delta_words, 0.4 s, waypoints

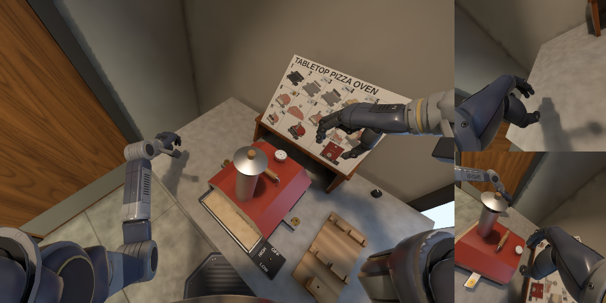R 251 319 253, -8 99 8, -68 -11 72, 49, tips 15 15 125, 24 78 126, 6 79 125, -10 40 66, -21 39 60. L -232 618 471, 4 98 21, -17 21 -96, 39, tips 15 -20 124, 24 -74 125, 6 -74 125, -10 -41 66, -21 -39 59. Base. Head 0 53. Camera 761, 0 80 59, 100 0 0

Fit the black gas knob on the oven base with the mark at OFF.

R right 118 down 85 away 12 tipnear 2 cw 22 open 1t500501500m500501500r500500500l500500500 L right 0 close 1t500500500i500500500m500501500r500500499l500500500 B500500500 E500500
